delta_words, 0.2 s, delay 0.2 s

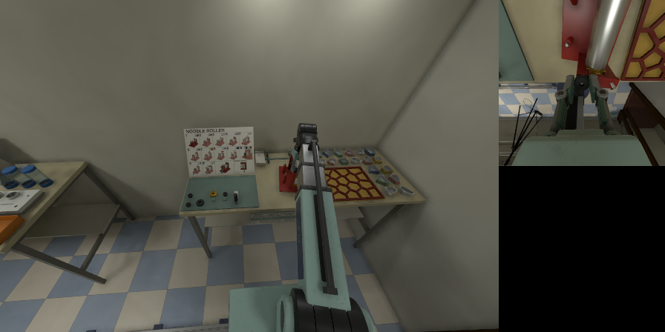R 245 618 621, 0 100 0, 100 0 10, 25. Base. Camera 791, 0 69 72, 100 0 0

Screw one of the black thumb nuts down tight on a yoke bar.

R right 1 near 1 tipaway 0 open 10
